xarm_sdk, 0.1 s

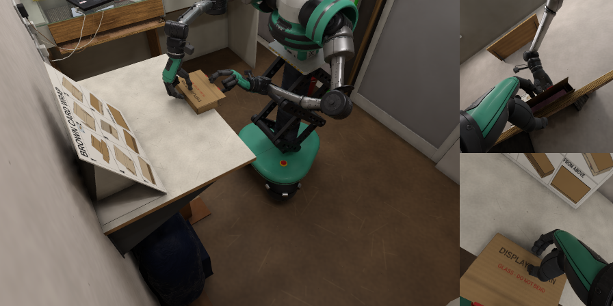R 616 72 986, -39 12 -91, 92 7 -39, 29, tips 15 25 125, 24 69 125, 6 69 125, -10 40 66, -21 39 60. L 486 71 957, 96 -15 -25, -25 3 -97, 55, tips 15 -12 125, 23 -82 126, 7 -82 125, -10 -40 66, -21 -39 59. Base. Camera 934 932 1694, -33 -55 -77, -86 52 -1
right.set_servo_cartesian([616.3, 72.5, 986.4, -157.0, -8.0, 90.7])
right.set_gripper_position(259)
right.move_thumb(15.0, 24.6, 124.7)
right.move_index(23.6, 68.9, 125.1)
right.move_middle(6.1, 68.8, 125.1)
right.move_ring(-9.7, 40.2, 66.2)
right.move_little(-21.2, 39.3, 59.7)
left.set_servo_cartesian([485.7, 70.5, 956.8, -104.7, -0.3, -98.7])
left.set_gripper_position(486)
left.move_thumb(14.9, -11.9, 124.8)
left.move_index(23.4, -82.1, 125.6)
left.move_middle(6.5, -81.7, 125.5)
left.move_ring(-9.6, -40.2, 65.8)
left.move_little(-21.5, -38.8, 59.4)
base.move(0.0, 0.0, 0.0)

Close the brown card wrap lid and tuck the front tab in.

right.set_servo_cartesian([616.4, 72.6, 976.0, -157.7, -7.7, 90.8])
right.set_gripper_position(233)
right.move_thumb(13.8, 28.0, 124.4)
right.move_index(23.7, 69.0, 125.1)
right.move_middle(6.1, 68.9, 125.1)
right.move_ring(-10.1, 40.2, 66.0)
right.move_little(-21.0, 39.3, 60.0)
left.set_servo_cartesian([488.9, 71.3, 943.4, -104.8, -0.3, -98.7])
left.move_index(23.3, -82.2, 125.7)
left.move_middle(5.8, -81.6, 125.4)
left.move_ring(-9.6, -40.3, 65.7)
left.move_little(-21.3, -38.7, 59.3)
base.move(-0.1, 0.0, 0.0)
